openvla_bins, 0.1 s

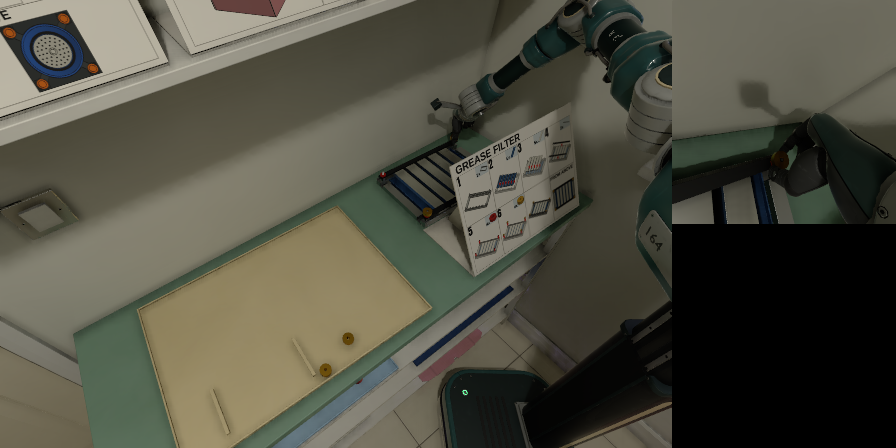R 403 -296 1199, 7 65 76, 18 -76 63, 10, tips 19 29 124, 15 63 125, 7 45 63, -10 43 56, -22 41 51. Base. Camera 1649, -7 -65 -76

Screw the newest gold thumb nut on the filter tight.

127 127 128 128 126 126 0 128 126 129 127 129 128 128 128 128 128 128 128 128 128 128 128 128 128
